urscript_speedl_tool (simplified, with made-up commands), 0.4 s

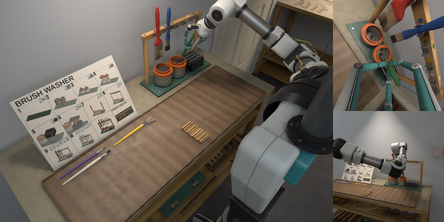R 117 645 1076, -36 81 46, 26 -39 88, 10, tips 0 -12 198, 10 6 198, -10 6 198. Base. Camera 851, 1 72 70, 100 -2 0

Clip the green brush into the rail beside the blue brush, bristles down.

speedl(in_tool([0.045, 0.031, -0.059, 0.18, -0.23, -0.02]), a=5)
rq_move(255)
set_thumb([0.000, 0.000, 0.000])
set_index([0.000, 0.000, 0.000])
set_middle([0.000, 0.000, 0.000])
set_base([0.000, 0.000, 0.000])
